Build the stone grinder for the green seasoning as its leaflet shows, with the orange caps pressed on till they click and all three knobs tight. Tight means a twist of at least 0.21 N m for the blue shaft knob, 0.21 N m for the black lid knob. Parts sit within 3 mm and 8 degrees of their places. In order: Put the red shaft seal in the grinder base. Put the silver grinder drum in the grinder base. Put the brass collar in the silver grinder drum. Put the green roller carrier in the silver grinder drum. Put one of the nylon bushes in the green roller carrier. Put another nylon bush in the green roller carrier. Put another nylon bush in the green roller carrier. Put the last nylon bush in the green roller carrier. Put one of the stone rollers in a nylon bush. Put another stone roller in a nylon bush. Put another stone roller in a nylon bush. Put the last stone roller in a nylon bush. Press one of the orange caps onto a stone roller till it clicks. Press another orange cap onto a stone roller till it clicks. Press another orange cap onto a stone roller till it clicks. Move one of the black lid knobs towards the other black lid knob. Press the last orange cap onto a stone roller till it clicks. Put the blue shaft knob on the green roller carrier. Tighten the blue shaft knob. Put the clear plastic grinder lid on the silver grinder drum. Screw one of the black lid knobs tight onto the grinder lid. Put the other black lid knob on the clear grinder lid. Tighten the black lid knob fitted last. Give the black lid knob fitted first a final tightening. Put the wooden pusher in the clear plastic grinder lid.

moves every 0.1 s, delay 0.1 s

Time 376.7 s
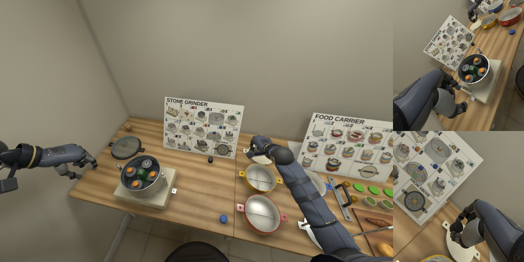C547 R571653359499597525497475597013t515527624i516565625m506545562r490543556l478542551e598625249 L406616309501600500428500431019t515477624i515429625m506457574r490459566l479461560e363546223 E497547

R501504500e493504498
R501505500e492504498
R500504500500499501500e492504498
R500504500
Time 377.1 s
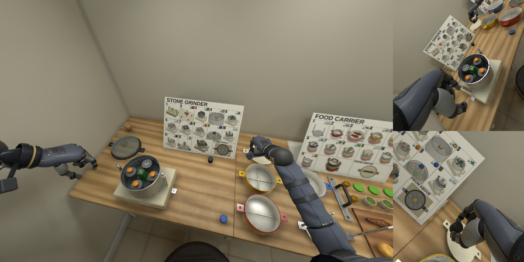C547 R571654359499597525497475597013t516527624i516565625m506545562r490543556l478542551e595627248 L406616309501600500428500431019t515477624i515429625m506457574r490459566l479461560e363546223 E497547

R500504499500500500500
R500504499
R500504500e494503499
R500504500e490505498
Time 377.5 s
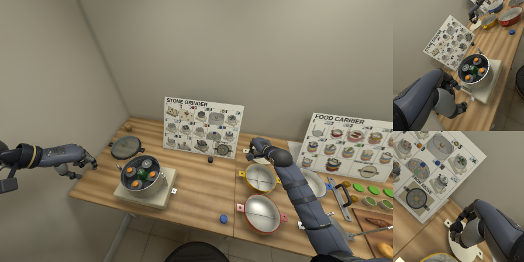C547 R571656359499597525496475597013t516527624i516565625m506545562r490543556l478542551e593628247 L406616309501600500428500431019t515477624i515429625m506457574r490459566l479461560e363546223 E497547

R501504500e489506498
R500504500e489505498
R500504500e489504498
R500505499e491503498
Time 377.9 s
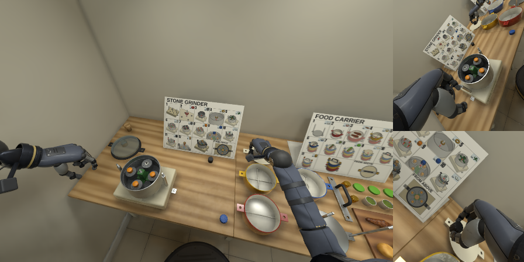C547 R571658359498597525496475597013t516527624i516565625m506545562r490543556l478542551e589630247 L406616309501600500428500431019t515477624i515429625m506457574r490459566l479461560e363546223 E497547

R501505499e495503498
R500505499e498502499
R500505499e499501499
Re499500500
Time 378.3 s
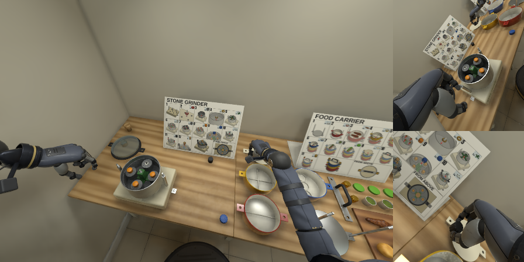C547 R571660359498597524496475597013t516527624i516565625m506545562r490543556l478542551e586631246 L406616309501600500428500431019t515477624i515429625m506457574r490459566l479461560e363546223 E497547

R500501500
R500502500
R500504500
R500505500
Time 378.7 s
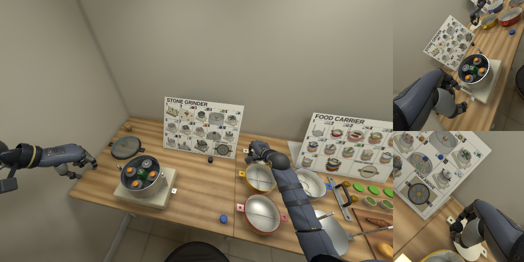C547 R571661359498597525496475597013t516527624i516565625m506545562r490543556l478542551e586631246 L406616309501600500428500431019t515477624i515429625m506457574r490459566l479461560e363546223 E497547

R500504500
R500504500
R500504500
R500505499499500501500
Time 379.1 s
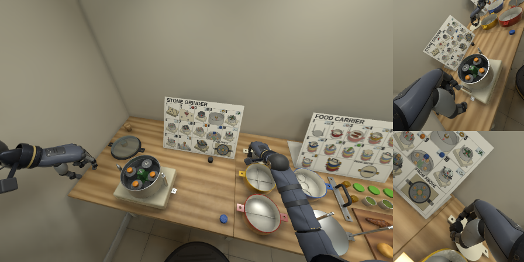C547 R571663359498597525496475597013t516527624i516565625m506545562r490543556l478542551e586631245 L406616309501600500428500431019t515477624i515429625m506457574r490459566l479461560e363546223 E497547

R501506499
R501505499
R500505499
R500505500
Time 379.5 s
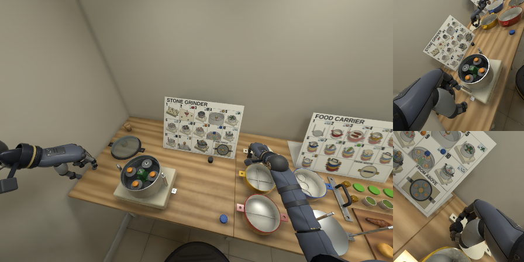C547 R571666358498597524496476597013t516527624i516565625m506545562r490543556l478542551e586631245 L406616309501600500428500431019t515477624i515429625m506457574r490459566l479461560e363546223 E497547

R500505500
R500504500
R500504499
R500504499
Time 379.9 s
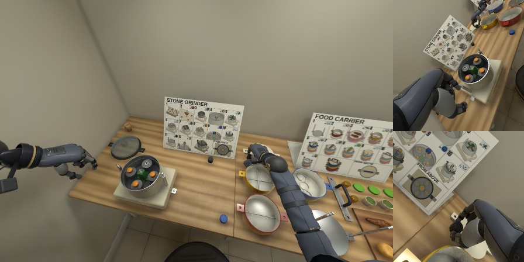C547 R571668358498597524496476597013t516527624i516565625m506545562r490543556l478542551e586631245 L406616309501600500428500431019t515477624i515429625m506457574r490459566l479461560e363546223 E497547

R500505499
R500505500
R500504500
R500503500
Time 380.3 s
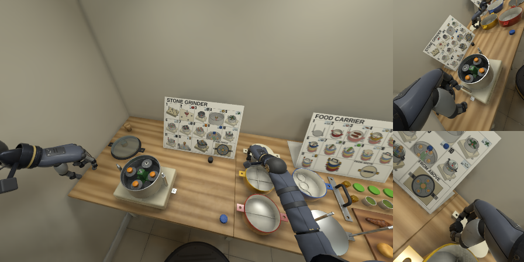C547 R571670358498597524496476597013t516527624i516565625m506545562r490543556l478542551e586631245 L406616309501600500428500431019t515477624i515429625m506457574r490459566l479461560e363546223 E497547

Ri501491498
hold
hold
R501498500 L500498500
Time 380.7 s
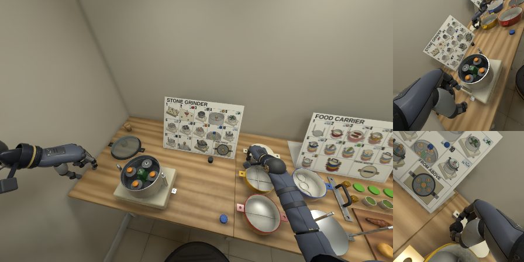C547 R571671358498597524496476597012t516528624i515565625m506545562r490543556l478542551e586631245 L406616309501600500428500431019t515477624i515429625m506457574r490459566l479461560e363546223 E497547

R501492500e502491500 L500492500e500491500
R500483500e502482500 L500483500e500482500
R500477500e501478500 L500477499e500478500
R500475500e501479500 L500475499e500478499
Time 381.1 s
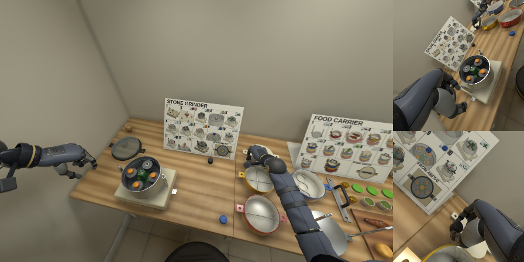C547 R571670358498597524496476597012t516528624i515565626m506545562r490543556l478542551e587631244 L406616309501600500428500431019t515477624i515429625m506457574r490459566l479461560e363546223 E497547

R500475500t500511497i501489497e501479500 L500476500e500479500
R500480500500499500500e500479500 L501481500e500480501
R500488500e499482499 L501488500e500483502
L500496500
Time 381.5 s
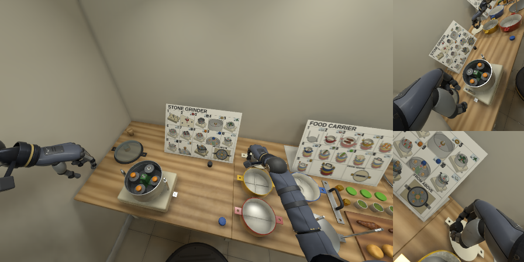C547 R572670358498597524496476597012t515528624i515565625m506545562r490543556l478542551e587630245 L406615309501600500428500431019t515477624i515429625m506457574r490459566l479461560e363545223 E497547

hold
hold
hold
hold
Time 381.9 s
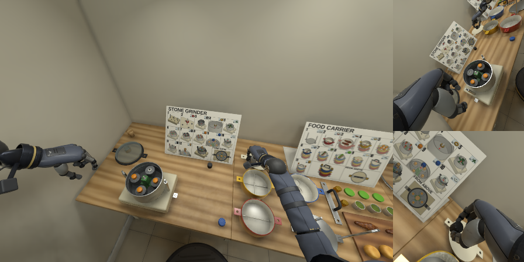C547 R571671358497597524496476597012t515528624i515565625m506545562r490543556l478542551e587631245 L406616309501600500428500431019t515477624i515429625m506457574r490459566l479461560e363546223 E497547

B497500503
B487500515
B472499531
R498497496 B458498546
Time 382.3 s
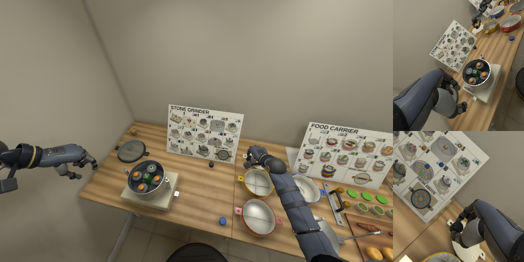C548 R571671357497597523496477597012t515528624i515565625m506545562r490543556l478542551e586631242 L406617308501600499427500431018t515477624i515429625m506457574r490459566l479461560e363546220 E497547

L498497491 B448498556
R499496495 B444497560
B446497560
B452498553
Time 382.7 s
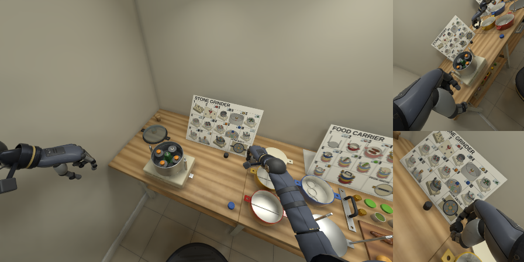C547 R571670359498597524496476597012t515528624i515565625m506545562r490543556l478542551e588631247 L406616310501600500428501431018t515477624i515429625m506457574r490459566l479461560e364546231 E497547

B462498540
B476499526
hold
R502502503 L501502505
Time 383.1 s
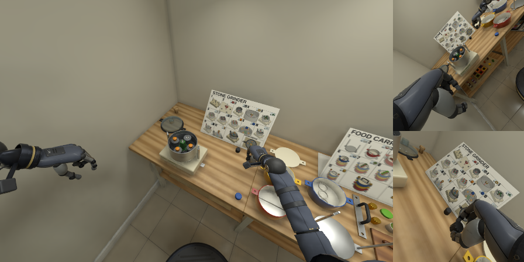C547 R571670359498597524496476597012t515528624i515565625m506545562r490543556l478542551e586631247 L406616310501600500428501431018t515477624i515429625m506457574r490459566l479461560e363546225 E497547

R502503504
hold
hold
hold
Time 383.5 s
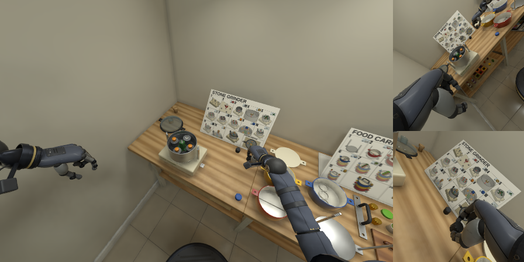C547 R571671358497597523496476597012t515528624i515565625m506545562r490543556l478542551e586631244 L406616309501600499428500431018t515477624i515429625m506457574r490459566l479461560e363546222 E497547

hold
L500500502
hold
hold
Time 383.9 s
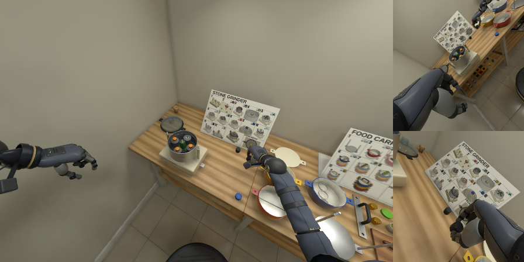C547 R571671358498597524496476597012t515528624i515565625m506545562r490543556l478542551e587631245 L406616309501600500428500431018t515477624i515429625m506457574r490459566l479461560e363546223 E497547

R500500499 L500501499
R500505499e500506500 L500506498e500506500
R500514500e500515500 L500514499e500514500
R500522501e500521500 L500521501e500521500
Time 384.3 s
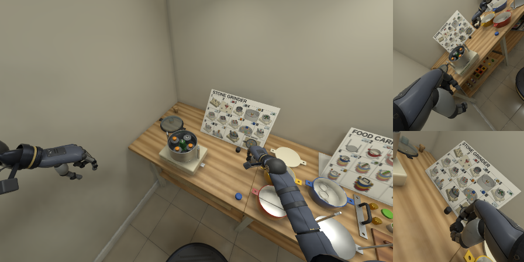C547 R571671358497597524496476597012t515528624i515565625m506545562r490543556l478542551e587630245 L406617309501600500427500431018t515477624i515429625m506457574r490459566l479461560e363545224 E497547

R500525501e500522500 L500525501e500523501
R500525500e500521500 L500525501e500522501
R500522499e500521500 L500523499e500521501
R500519499e500521500 L500518499e500520499
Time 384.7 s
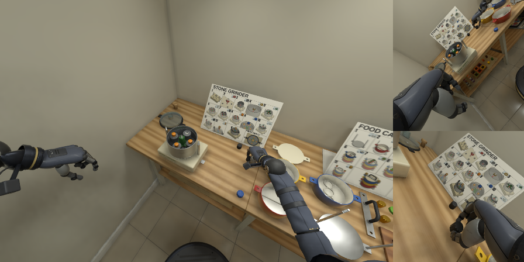C547 R571672358497597524496476597012t515528624i515565625m506545562r490543556l478542551e586630245 L406618309501600500427500431018t515477624i515429625m506457574r490459566l479461560e363545223 E497547

R500512500e501518500 L500511500e500517498
Re501509500
hold
L500500499
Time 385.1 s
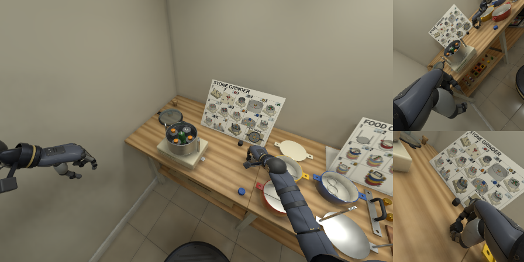C547 R571670358497597524496476597012t515528624i515565625m506545562r490543556l478542551e587631245 L406616309501600500428500431018t515477624i515429625m506457574r490459566l479461560e363546223 E497547

R500501499
hold
hold
R500501500 L500501500
R500502500 L500502500
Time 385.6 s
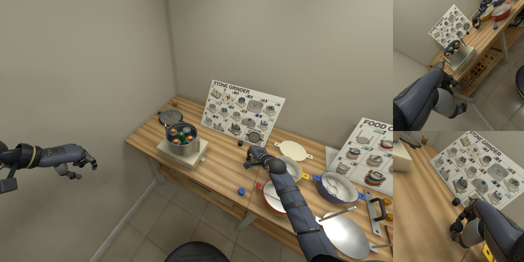C547 R571671358497597524496476597012t515528624i515565625m506545562r490543556l478542551e587631245 L406616309501600500428500431018t515477624i515429625m506457574r490459566l479461560e363546223 E497547

R500503500e499503500 L500503500e500504500
R500503500e500505500 L500504500e500505500
R500503500e500505500 L500504500e500504500
R501503500e500504500 L500504500e500504500
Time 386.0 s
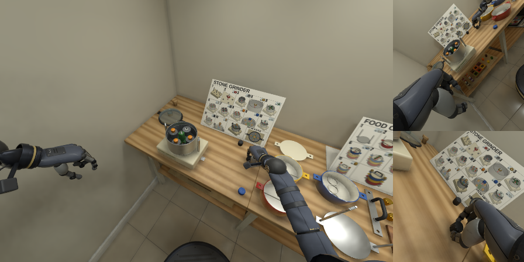C547 R571671358497597524496476597012t515528624i515565625m506545562r490543556l478542551e587631245 L406616309501600500428500431018t515477624i515429625m506457574r490459566l479461560e363546223 E497547

R501504500e500504500 L501504500e500504500
R500504500e500504500 L501503500e500504500
R500503500e500504500 L500503500e500503500
R500502500e500503500 Le500502500
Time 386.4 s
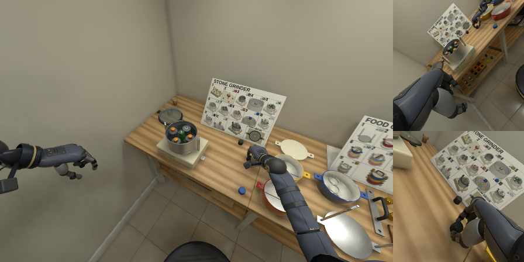C547 R571670358497597524496476597012t515528624i515565625m506545562r490543556l478542551e587631245 L406616309501600500428500431018t515477624i515429625m506457574r490459566l479461560e363546223 E497547

R500502500 L500502500
R500500500 L500500500
hold
hold
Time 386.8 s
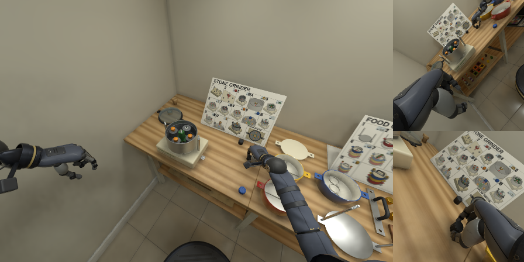C547 R571670358497597524496476597012t515528624i515565625m506545562r490543556l478542551e587631245 L406616309501600500428500431018t515477624i515429625m506457574r490459566l479461560e363546223 E497547

hold
hold
Rt500508498i502491498
Rt500503499i501497499
Rt500499500i500501500
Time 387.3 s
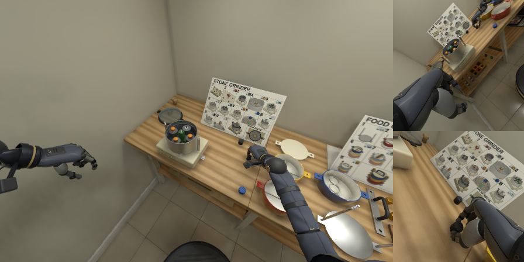C547 R571670358497597524496476597012t515528624i515565625m506545562r490543556l478542551e587631245 L406616309501600500428500431018t515477624i515429625m506457574r490459566l479461560e363546223 E497547

Rt500498500i499502500
Rt500497500i499503500
Rt500496500i500504500
Rt500492500i500509500m500499505r500498503l500498504
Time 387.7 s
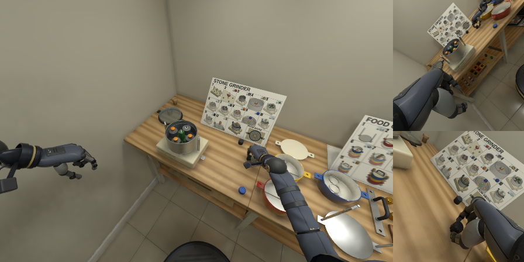C547 R571670358497597524496476597018t515524624i514569626m506545562r490543556l478542551e587631245 L406616309501600500428500431018t515477624i515429625m506457574r490459566l479461560e363546223 E497547

Ri500507500m500498507r500498506l500499503
Rm500499508r500499504l501498506
Rt500497501m500500506r500500502
Rt500497501m500500505r500500502l500500503
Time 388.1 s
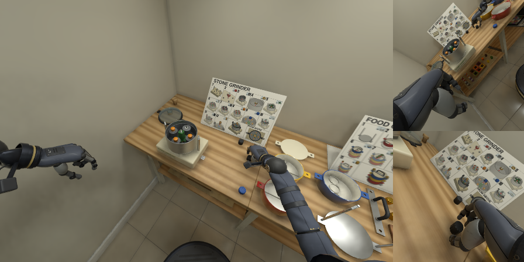C547 R571670358497597524496476597026t515519624i514576626m506543570r490541561l479539556e587631245 L406616309501600500428500431018t515477624i515429625m506457574r490459566l479461560e363546223 E497547

Rl500500502
Rt500497500r500500502l500500502
Rt500496500r500500502
Rr500500502
Rr500500502
Rt501497500
Rr500499501
R500497500e500496499 L501496500e500496500
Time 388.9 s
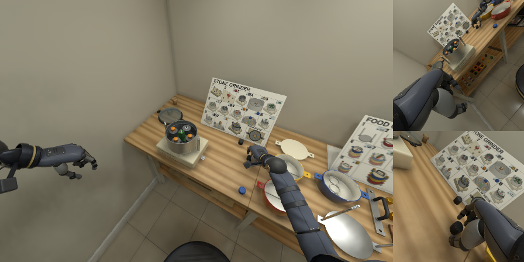C547 R571670358497597524496476597028t515517624i515576626m506543574r490541565l478539559e587631245 L406616309501600500428500431018t515477624i515429625m506457574r490459566l479461560e363546223 E497547

R500491500e500490499 L500490500e500490500
R501484500t499500500e499484500 L500484500e500484500
R501478500t499501500e500480500 L500479500e500480500
R500473500t500502500e501478500 L500474499e500478499
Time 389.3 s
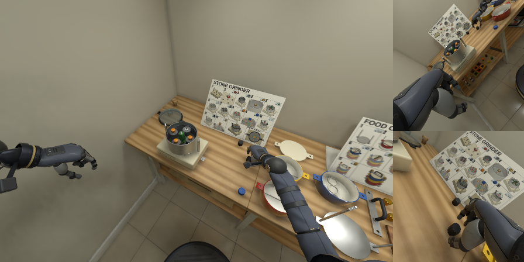C547 R572670358498597524496476597030t515515624i515576626m506543574r490540566l478539559e587631245 L406616309501600500428500431018t515477624i515429625m506457574r490459566l479461560e363546223 E497547

R500474500e501478500 L500474499e500477499
R500478500t500501500e501479500 L500478500e500478500
R500480500e500480500 L500481500e500480501
R500480500e500480500 L500480501e500481500
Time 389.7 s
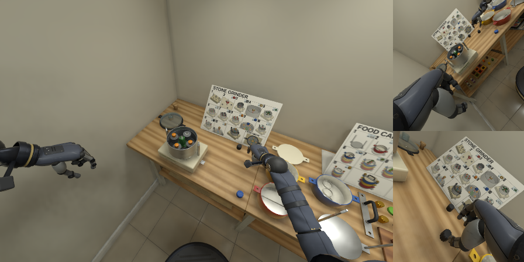C547 R572668358497597524496476597028t515517624i515576626m506543574r490540566l478539559e587630245 L406615309501600500428500431018t515477624i515429625m506457574r490459566l479461560e363544223 E497547

R499480500e500480500 L500479500e500480500
R500480500e500480500 L500480500e500480500
R500480500e500480500 L501481500e500480500
R500480500e500480500 L501481500e500480500
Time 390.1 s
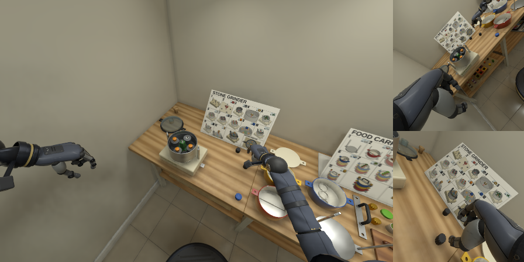C547 R572668358498597524496476597028t515517624i515576626m506543574r490540566l478539559e587630245 L406614309501600500428500431018t515477624i515429625m506457574r490459566l479461560e363544223 E497547

R500481500e500480500 L500481500e500480500
R500481500e500480500 L500480500e500480500
R500482500e499480500 L500481500e500480500
R500485500e498480500 L500485500e500481501
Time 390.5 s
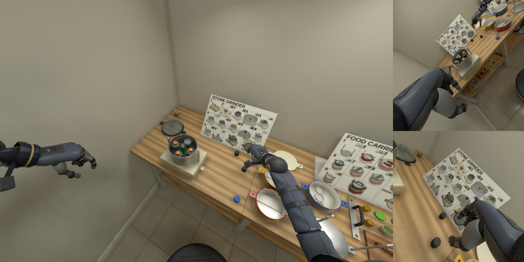C547 R571669358497597524496476597028t515517624i515576626m506543574r490540566l478539559e587631245 L406615309501600500428500431018t515477624i515429625m506457574r490459566l479461560e363545223 E497547

R500492500e499487500 L500492500e500488501
hold
hold
hold
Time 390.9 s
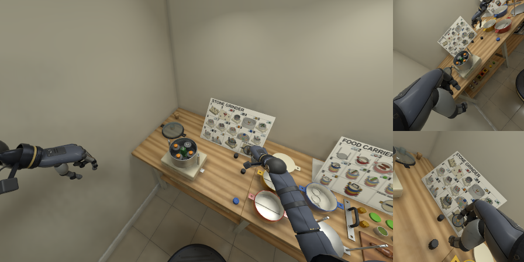C547 R571671358497597524496476597028t515517624i515576626m506543574r490540566l478539559e587631245 L406616309501600500427500431018t515477624i515429625m506457574r490459566l479461560e363546223 E497547

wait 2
E494499
E475496
E447490
E415484
